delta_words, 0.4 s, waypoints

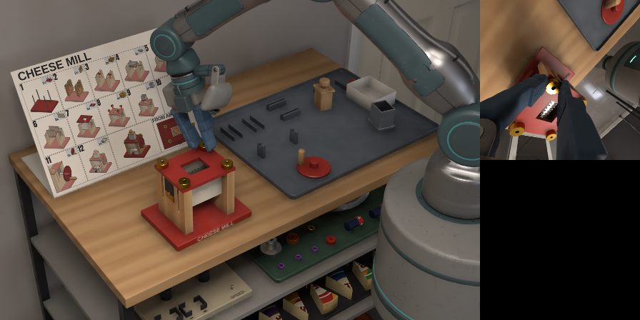R -62 1008 1439, 28 94 -17, 83 -33 -46, 24. Base. Camera 1165, 0 59 81, 100 -1 0

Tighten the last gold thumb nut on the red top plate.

R left 2 down 1 ccw 1 close 24 B500500500
